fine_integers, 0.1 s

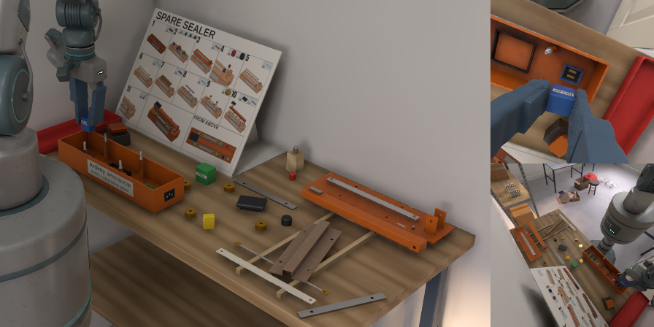R 392 351 110, 0 0 -100, -23 97 0, 24. Base. Camera -418 -1144 895, 58 67 -47, 77 -64 4
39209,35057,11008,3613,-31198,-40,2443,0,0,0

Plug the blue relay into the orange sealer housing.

38493,35596,8154,2385,-31304,-22,34,-2,0,0
